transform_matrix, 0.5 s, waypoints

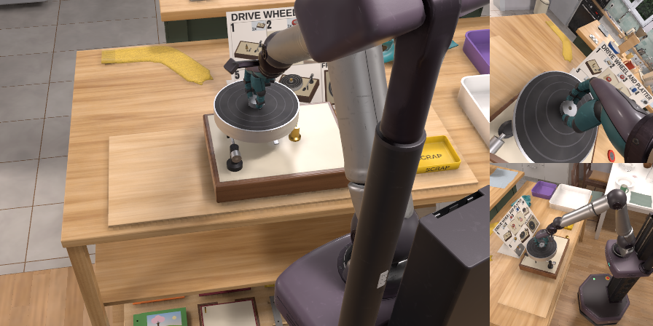R 604 -68 216, -1 0 -100, 98 -21 -1, 28, tips 15 26 124, 23 69 125, 5 69 125, -10 42 56, -22 42 51. Base. Camera -392 533 1112, 63 -36 -69, -50 -87 0
matrix: 0.211 0.978 -0.006 0.604 0.978 -0.211 -0.001 -0.068 -0.002 -0.006 -1.000 0.216; gripper: 0.028; thumb: 0.015 0.026 0.124; index: 0.023 0.069 0.125; middle: 0.005 0.069 0.125; ring: -0.010 0.042 0.056; little: -0.022 0.042 0.051
base: 0.000 0.000 0.000

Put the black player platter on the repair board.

matrix: -0.112 0.994 0.002 0.679 0.994 0.112 0.001 0.112 0.001 0.002 -1.000 0.205; gripper: 0.013; thumb: 0.018 0.057 0.112; index: 0.021 0.052 0.120; middle: 0.005 0.052 0.118; ring: -0.010 0.042 0.057; little: -0.021 0.042 0.051
